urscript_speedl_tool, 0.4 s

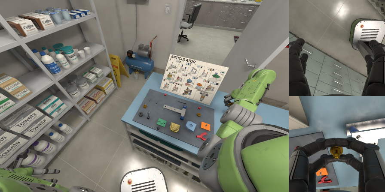R 583 599 410, -1 100 0, 84 1 -55, 0, tips 19 -5 130, 18 3 131, -18 3 131, -18 -4 131. L -485 614 11, 0 100 0, 98 0 17, 126, tips 18 74 147, 18 -74 147, -18 -74 147, -18 74 147. Base. Head -10 50. Camera 701, 0 77 64, 100 0 0

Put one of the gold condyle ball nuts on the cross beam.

speedl(in_tool([0.028, 0.110, 0.014, -0.01, 0.00, -0.75]), a=5) # right
rq_move(255) # right
set_thumb([0.000, -0.002, 0.003]) # right
set_index([0.000, 0.003, 0.000]) # right
set_middle([0.000, 0.002, 0.003]) # right
set_ring([0.000, -0.002, 0.003]) # right
speedl(in_tool([0.000, 0.000, 0.000, 0.00, 0.00, 0.00]), a=5) # left
rq_move(0) # left
set_thumb([0.000, 0.000, 0.000]) # left
set_index([0.000, 0.000, 0.000]) # left
set_middle([0.000, 0.000, 0.000]) # left
set_ring([0.000, 0.000, 0.000]) # left
set_base([0.000, 0.000, 0.000])
set_head([0.00, 0.00])
